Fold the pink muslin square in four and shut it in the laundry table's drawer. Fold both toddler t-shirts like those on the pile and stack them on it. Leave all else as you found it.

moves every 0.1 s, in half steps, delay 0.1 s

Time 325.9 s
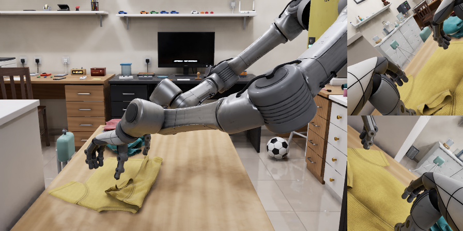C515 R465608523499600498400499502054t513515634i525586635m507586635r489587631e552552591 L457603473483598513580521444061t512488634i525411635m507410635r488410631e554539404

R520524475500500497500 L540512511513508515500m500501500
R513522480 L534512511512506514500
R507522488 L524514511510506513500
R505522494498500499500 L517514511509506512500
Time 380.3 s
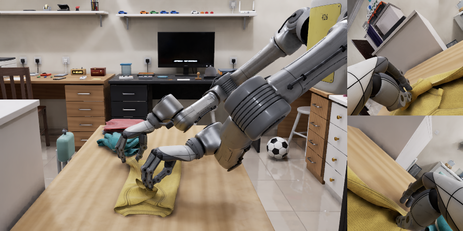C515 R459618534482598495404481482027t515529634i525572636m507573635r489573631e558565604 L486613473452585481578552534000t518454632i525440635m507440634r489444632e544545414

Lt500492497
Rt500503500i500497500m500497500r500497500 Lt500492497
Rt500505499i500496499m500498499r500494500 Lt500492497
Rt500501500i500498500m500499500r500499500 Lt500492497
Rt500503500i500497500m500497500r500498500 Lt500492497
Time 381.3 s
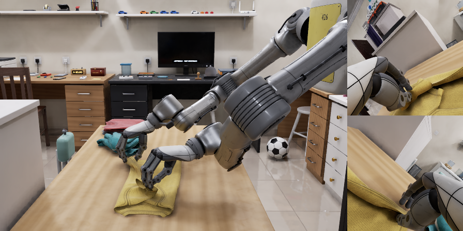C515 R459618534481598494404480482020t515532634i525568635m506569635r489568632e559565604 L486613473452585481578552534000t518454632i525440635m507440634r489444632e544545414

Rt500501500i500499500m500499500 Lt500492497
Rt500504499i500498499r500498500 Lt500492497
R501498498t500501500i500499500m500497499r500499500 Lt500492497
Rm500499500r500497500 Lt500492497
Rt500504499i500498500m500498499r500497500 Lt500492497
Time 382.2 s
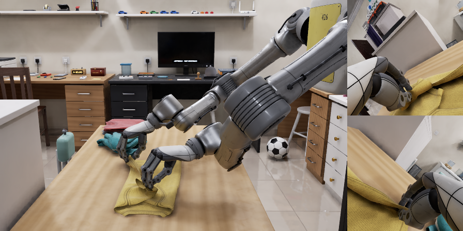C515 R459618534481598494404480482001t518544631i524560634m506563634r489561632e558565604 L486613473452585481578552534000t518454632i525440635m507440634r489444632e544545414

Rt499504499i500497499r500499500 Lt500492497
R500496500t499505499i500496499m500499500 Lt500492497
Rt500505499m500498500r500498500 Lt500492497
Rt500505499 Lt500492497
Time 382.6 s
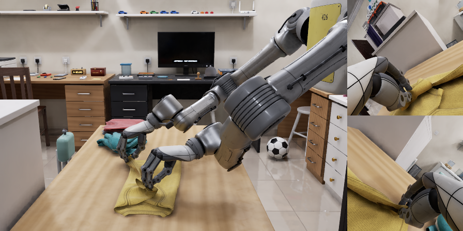C515 R459618534481598494404481482000t518545631i524561634m506562634r489560632e558565604 L486613473452585481578552534000t518454632i525440635m507440634r489444632e544545414

Rt500506498i499495498m500498499r500498500 Lt500492497
Rt500506498i499494498m500497499 Lt500492497
R502498501500500503500t500506498 Lt500492497
R506494502500502503500t500506498 Lt500492497
R509490502499506504500t500506498r500499500e503502502 Lt500492497
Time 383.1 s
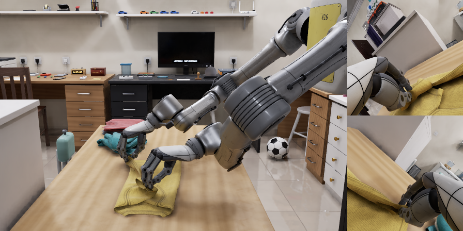C515 R459617534480598494404480482000t518546632i525561634m507560634r489558632e558565604 L486613473452585481578552534000t518454632i525440635m507440634r489444632e544545414

R514484501499508507500t500506497 Lt500492497
R519480502498510509500t500506497 Lt500492497
R520480503500512510500t500506497 Lt500492497
R520482503499512512500t500507498 Lt500492497
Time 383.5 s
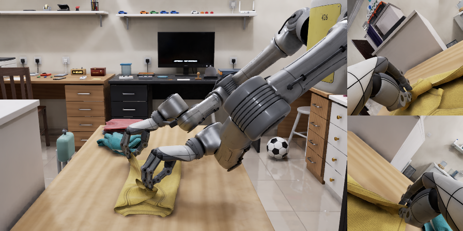C515 R462614535475597494404474489000t518545632i525560634m507560634r489557632e561567605 L486613473452585481578552534000t518454632i525440635m507440634r489444632e544545414

R519486502499510512500t500507498 Lt500492497
R519490502500510513500t500507498 Lt500492497
R522496502499510514500t500507498 Lt500492497
R524500501501508516500t500507498 Lt500492497
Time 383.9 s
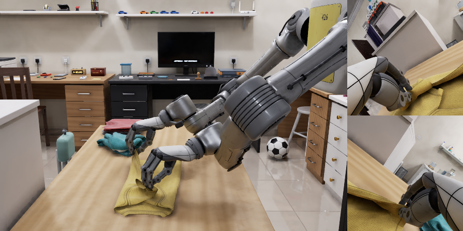C515 R465611536466594496406466496000t518546632i525561634m507560634r489557632e566571605 L486613473452585481578552534000t518454632i525440635m507440634r489444632e544545414

R526504502501506516500t500507497i499494498 Lt500492497
R527508501501506518500t500507497i499493498 Lt500492497
R528510499500506520500t500507497 Lt500492497
R528510499501506518500t500507498 Lt500492497
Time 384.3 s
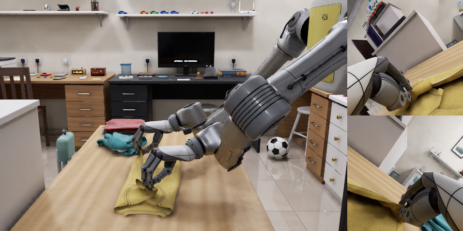C515 R470612536454589498411454501000t518546632i525560635m507560634r489557632e573577605 L486613473452585481578552534000t518454632i525440635m507440634r489444632e544545414

R524510501501506516500t500507498e525518494 Lt500492497
R522510502501506516500t500507498e519514495 Lt500492497
R517508501500504513500t500507497m500498499r500499500e518510494 Lt500492497
R514506498500502510500t500508497 Lt500492497
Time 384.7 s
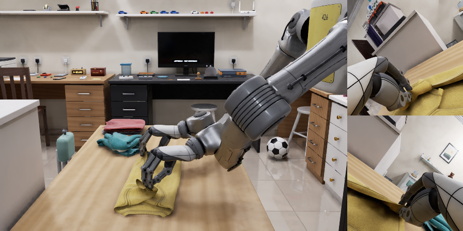C515 R475613537444583501417444505000t518546632i525561635m507560634r489557632e579582604 L486613473452585481578552534000t518454632i525440635m507440634r489444632e544545414

R508502499t500507497 Lt500492497
Rt500507498i499493498 Lt500492497
Rt500507498 Lt500492497
Rt500508498 Lt500492497
Rt500508497i499492497m500497499 Lt500492497
Rt500508497r500499500 Lt500492497
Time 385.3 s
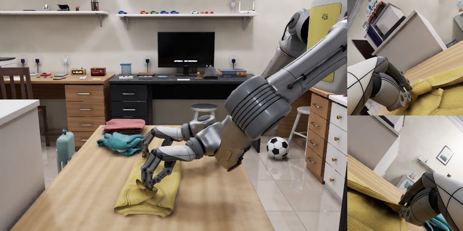C515 R476614536442581501419442505000t518546633i526560635m507559634r489556632e582583603 L486613473452585481578552534000t518454632i525440635m507440634r489444632e544545414

Rt500508496i498492497 Lt500492497
Rt500509497 Lt500492497
R502500501500500503500t500509497 L504500501498498503500t500492497
R504502501501500506500t500509497 L507502501495496509500t500492497
R507502501501500508500t500509497 L510504503495496514500t500492497
R508502499500500510500t500509497 L512504504495496514500t500492497
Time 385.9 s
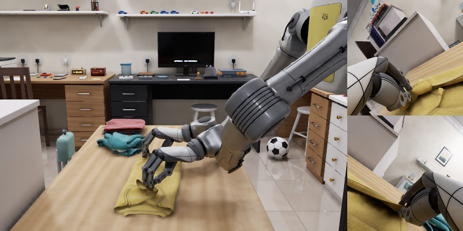C515 R476614537440580501420440505000t518546633i525560635m507559634r489555632e582583603 L486614472448583479576556534000t518454632i525440635m507440634r489444632e545547415

R508500499499500504500t500506498i499493498m500499500r500501500 L509502505t500494498i498506498r500499500
R508498499500500497500t499501500i500497499m500500501r500504500 L509498505501498498500t499500500i499502499m499500500r500497500
R510494500499500489500t498492501i500503500m500505501r500509500 L512496504505498491500t498509502i500495500m500495501r500491500
R510492500499500482500t499493501i500502500m500502501r500506500 L512496504505500486500t499507502i500498500m500498501r500494500
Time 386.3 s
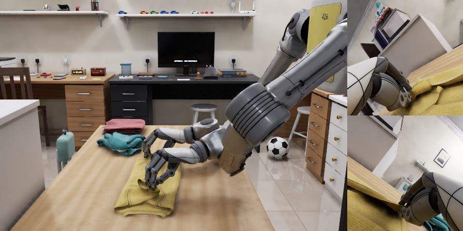C515 R478614536439579501421439505000t518545633i525560635m507559635r489557631e584584603 L488614473447581477573558535000t518455633i525440635m506440634r489442631e545550417

R512490501499500479500t499492501i500505500m500505500r500506500 L512494504507500485500t498510502i500494501m500495501r500493500e493484489
R513490500500500477500t500497501i500501500m500501500r500502500 L512492507508500483500t499503500i500499500m500499500r500499500
R513488500500500474500t499496500i500504500m500504500r500504500e479486507 L515492507509502482500t499505500i500496500m500496500r500496500
R514486501500498474500t500499500i500501500m500501500r500501500 L517492508509502479500t500499500i500499500m500500499r499500500
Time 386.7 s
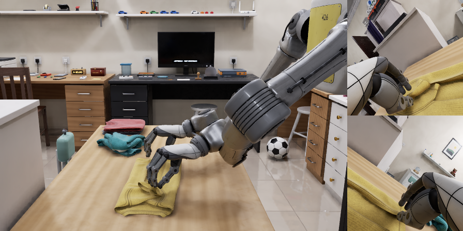C515 R480614536452588500412452505010t516537634i525564635m507564635r489564631e583583604 L491614475457588481580547538012t516464634i525435635m506435635r489435631e545547415

R517486501499496472500t499496500i500504500m500504500r500504500 L518490506509504479500t500503500i500496500m500497500r500497500
R520484500499496469500t500499500i500501500m500501500r500501500 L521490506509506479500t500501500i500499500m500499500r500499500
R520484503501494473500t499496500i500504500m500504500r500504500 L519490505509508479500t499505500i500496500m500495501r500495500
R519488505502492478500t500499500i500501500m500501500r500501500 L516490502508508481500t499507500i500494500m500493500r500493500
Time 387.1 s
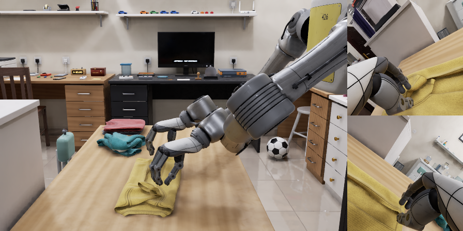C515 R484612537472596498404472503016t516534634i525567635m507567635r489567631e579580606 L495612476470595489587532537017t516466634i525432635m507433635r489432631e545544411

R518488504500490487500t499496500i500504500m500504500r500504500 L509486502508508483500t499507500i500493500m500492500r500492500
R516486505498488493500t500499500i500501500m500501500r500501500 L504484501505508486500t499505500i500495500r500495500
R515488507500482497500t499496500i500504500m500504500r500504500 L500480500504510488500e494468485
R514488508500478500500t500499500i500501500m500501500r500501500 L500476497504510488500
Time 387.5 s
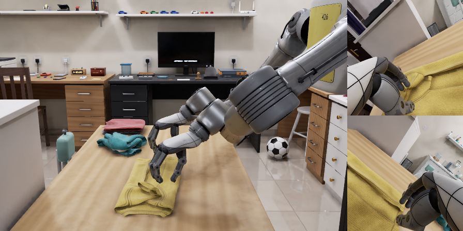C515 R488610537480598496402480495022t515531634i525570635m507570635r489570631e577577610 L497610477481598495592520533032t515473634i525425635m507425635r489424631e545540406

R513488510500474500500t499496500i500504500m500504500r500504500 L501474496504510488500
R514488511498470499500t500499500i500501500m500501500r500501500 L502470494503512490500
R514488511498468499500t499496500i500504500m500504500r500504500e495458555 L501470493502512491500
R514488511500466500500t500499500i500501500m500501500r500501500e493452555 L501472496503512492500
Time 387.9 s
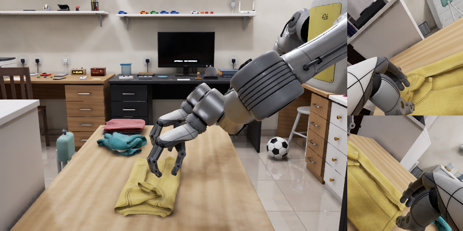C515 R490608539481598493405480475028t515528634i525573635m507573635r489574632e578572619 L497604476489599498596511525033t514474634i525425635m507424635r489424631e545532402

R513488513500464500500t499497500i500503500m500504500r500504500 L499476494502510494500
R511488511498462499500t500499500i500501500m500501500r500501500 L501480496501510496500
R510492510498462499500t499496500i500504500m500504500r500503500 L501484496501510496500
R508490509500462500500t500499500i500501500m499500500r500500499 L498484496501510496500
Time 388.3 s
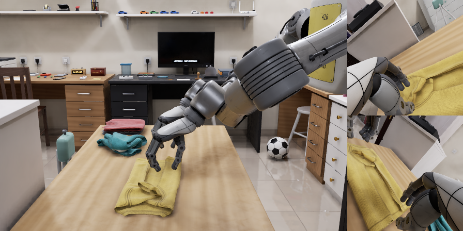C515 R493606540484598488415480451034t514526634i525576635m507576635r489577632e577561630 L497600475493600500598507518033t514474634i525425635m507424635r489424631e546527398

R510490510501462498500t500497500i500503500m500503500r500503500 L496488495501508496500
R510488510501462498500t500499500i500500501m500501500r500501500 L498490496501508496500
R508488509498462499500t500498500i500502500m500502500r500502500 L498492496501508496500
R508490509498462499500t500499500i499500500m499500500 L499492494500508497500
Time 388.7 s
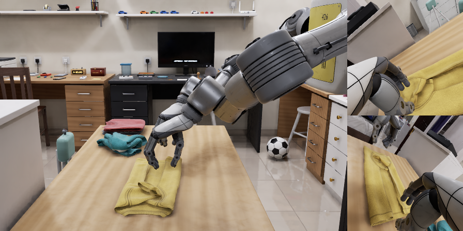C515 R495604541488598486432481429039t514523634i525578636m507579635r489579631e572548638 L496597474496600501599504512033t514474634i525425635m507424635r489424631e546523395

R507490511501464498500t500499500i500501500m500501500r500501500 L499492494500508497500e499482494
R507490511501464498500 L498492496500508497500e498482496
R507490508501464498500t500499500i500501500m500501500r500501500 L495492496501508496500e499482494
R507490508501464496500 L496492495502508497500
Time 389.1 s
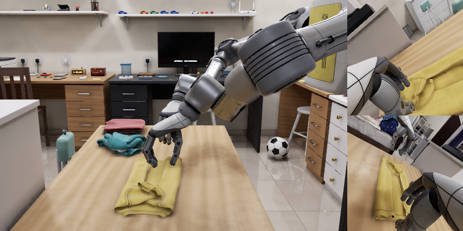C515 R497603542492598483454481413040t514522634i525579636m506579635r489580631e564530641 L496596473499600501600501506033t514474634i525425635m507424635r489424631e546520394

R508492503501468496500t500498500i500501500m500501500r500501500 L496492495501506498500
R499492512503480500500r500501500e426374442 L498494496501506498500
R497492513504486501500t500499500e465440467 L500494497
R508492503504484498500t500499500i500501500m500501500r500501500e493504492 L501494498500504500500
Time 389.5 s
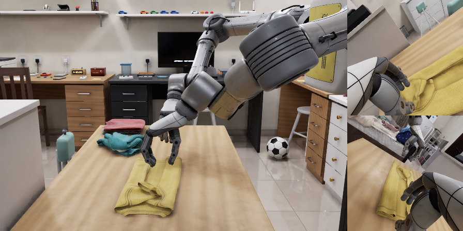C515 R498602544496598483471482406043t514521634i525580636m506580635r489581631e550504634 L494595472501600502600499501033t514474634i525425635m507424635r489424631e547517392

R514490495502480497500e513538513 L500496500498504499500
R507494501501486498500e509538507 L500496500
hold
hold
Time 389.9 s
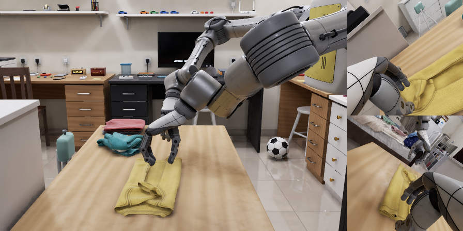C515 R499601544499599483481483403044t514520634i525581636m506581635r489582631e551506635 L494594472501600501600499499033t514474634i525425635m507424635r489424631e547516392

hold
hold
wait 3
R502498497
hold
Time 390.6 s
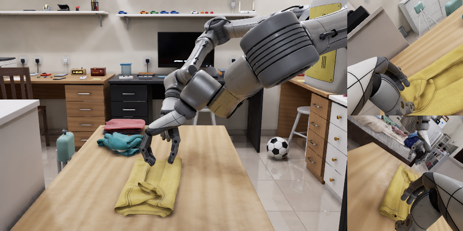C515 R499601544499599483481483403044t514520634i525581636m506581635r489582631e551506635 L494595472501600501600499499033t514474634i525425635m507424635r489424631e547516392

hold
hold
B502502500
B508511499
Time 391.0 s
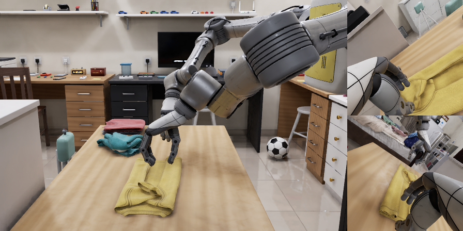C515 R499601544499599483481483403044t514520634i525581636m506581635r489582631e551506634 L494595472501600501600499499033t514474634i525425635m507424635r489424631e547516392

B516524498
B522532497
B522531498
B516522498
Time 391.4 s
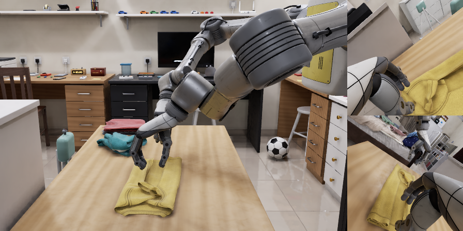C515 R492601535499599483480483403044t514520634i525581636m506581635r489582631e545506626 L487595463501600501600499498033t514474634i525425635m507424635r489424631e540516384

B507510499
hold
hold
hold
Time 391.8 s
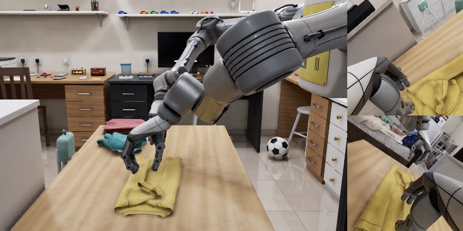C515 R490601532499599483480483403044t514520634i525581636m506581635r489582631e542506621 L484594460501600501600499498033t514474634i525425635m507424635r489424631e536516379

hold
hold
hold
L504496501
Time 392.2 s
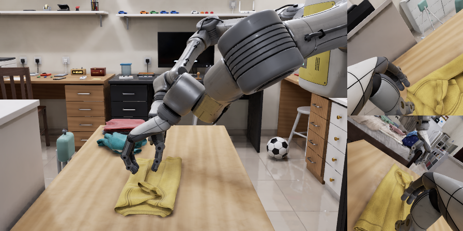C515 R489601531499599483480484403044t514520634i525581636m506581635r489582631e542506621 L484595459502600501600498498033t514474634i525425635m507424635r489424631e536516379

hold
hold
R504498501 L499500514500508500500
R509500502502498501500t500501500i500499500m500499500r500499500 L498500529500516500500i500499500
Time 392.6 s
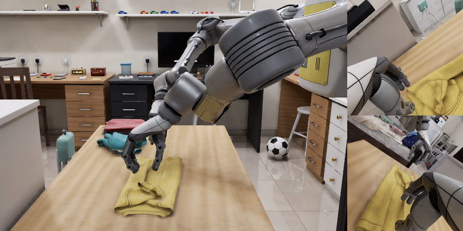C515 R490601531499599483480483403044t514520634i525581636m506581635r489582631e542506621 L484595460501600501600499498033t514474634i525425635m507424635r489424631e536516379

R514500505503496500500 L498498542500522500500
R515500507 L497496549500526500500t500501500m500499500r500499500
R518500506501496498500 L495496552502528501500
R518500506503494500500t500501500m500499500 L494498553502530501500e478494531
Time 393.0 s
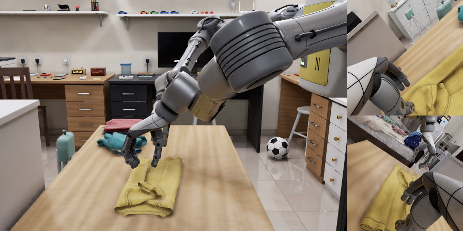C515 R492601533499599485482485403043t514521634i525580636m506580635r489581631e543506622 L483595469502600500598498480034t514474634i525424635m507424635r489423632e533516383

R519500508 L494500556500532500500e476490534
R518500509503496500500i500499500r500499500 L493498561500534500500i500499500e475492539
R519502508503494500500 L494498563502534501500e475494542
R521502506503494500500t500501500i500499500 L492498565503536500500
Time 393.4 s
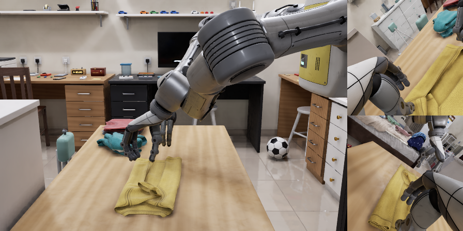C515 R496602535500599486486487402041t514522634i525580636m506579635r489580631e544505624 L481595481502600500591498458035t514475634i525423635m507423635r489423632e528515390

R518502506503496500500 L492498565501538498500
R517500508503496500500i500499500r500499500 L492498565502536501500t500501500r500499500
R515502507503496500500m500499500 L494498566502536501500
R516502505503496500500t500501500 L492498565502536501500
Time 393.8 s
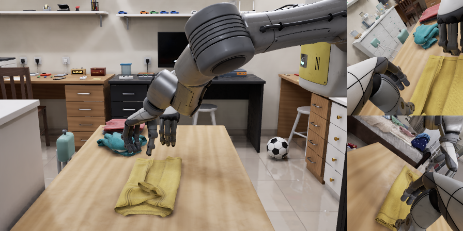C515 R499603536501599488489488401040t514522634i525579636m506579635r489579631e546505625 L478595495502600500576498435036t514475634i525423635m507423635r489423632e523512399

R515502504503496500500 L492500562500536500500e474470566
R512502504503496500500i500499500m500499500r500499500 L495500559500536500500t500501500i500499500m500499500e475464572
R509504502 L494500556503534500500e477462576
R506504499500498500500 L495500555503532500500e479458582
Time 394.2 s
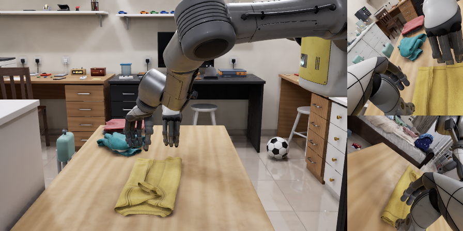C515 R501604538501599490492490401038t514523634i525578636m506578635r489579631e546505626 L476596508502600499555498417037t514476634i525422635m507423635r489422632e518506413

R504504498 L497504556500532500500e483450596
R504504498 L498508554500534500500e489436618
R504506495 L501514554500532500500
R504508495 L495516549499528502500e522420697
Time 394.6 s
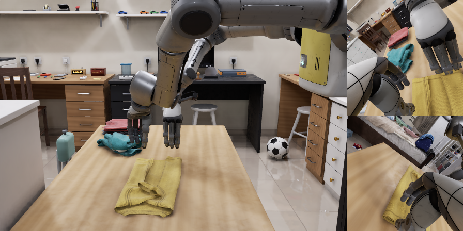C515 R502605538502599490493490401038t514523634i525577636m506578635r489578631e547506626 L475598520503600499533498406038t514476634i525422635m507422635r489422632e514495433

R504508495 L490518548498530503500e533460688
R504510495500498500500 L491520554498534503500e523532620
R502512491 L502534552497532498500e508586552
R500514490e495510494 L501544541497528498500e504606521
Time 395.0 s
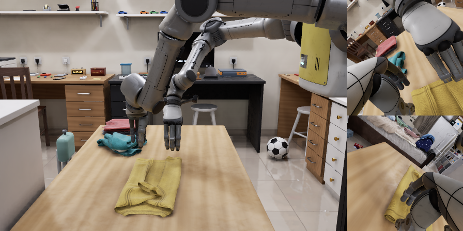C515 R502608538502599489493490401038t514523634i525577636m506578635r489578631e546508625 L472603533501600497510497401038t514476634i525422635m507422635r489422632e518488465

R499514492502500501500 L501542528498522499500e507602511
R502516494 L505538519500516500500e508588509
R504518495 L505532509500508500500e509572502
R505522494 L504530501e508562493
